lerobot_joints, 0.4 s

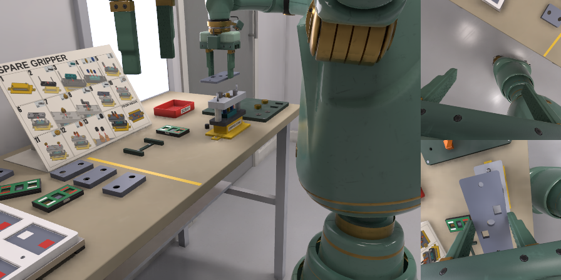R joints 106 69 -92 126 -123 113 -55, 401 -300 173, 1 0 -100, -96 26 -1, 55. L joints 16 131 11 125 162 -96 62, 338 334 323, 0 0 -100, 0 -100 0, 110. Torso joints 285. Base. Camera 118 826 400, 26 -90 -35, -96 -26 -4
{"right_j1.pos": 106.5, "right_j2.pos": 69.2, "right_j3.pos": -91.7, "right_j4.pos": 125.8, "right_j5.pos": -122.7, "right_j6.pos": 112.9, "right_j7.pos": -55.1, "right_grip.pos": 50, "left_j1.pos": 15.8, "left_j2.pos": 131.1, "left_j3.pos": 10.8, "left_j4.pos": 125.4, "left_j5.pos": 162.3, "left_j6.pos": -95.5, "left_j7.pos": 61.9, "left_grip.pos": 100, "t1.pos": 284.7, "forward.pos": 0.0, "left.pos": 0.0, "turn_left.pos": 0.0}

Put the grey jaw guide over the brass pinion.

{"right_j1.pos": 104.1, "right_j2.pos": 73.4, "right_j3.pos": -92.7, "right_j4.pos": 128.8, "right_j5.pos": -124.0, "right_j6.pos": 110.6, "right_j7.pos": -55.2, "right_grip.pos": 43, "left_j1.pos": 15.9, "left_j2.pos": 131.2, "left_j3.pos": 10.8, "left_j4.pos": 125.5, "left_j5.pos": 162.3, "left_j6.pos": -95.5, "left_j7.pos": 62.0, "left_grip.pos": 100, "t1.pos": 284.6, "forward.pos": 0.0, "left.pos": 0.1, "turn_left.pos": 0.0}
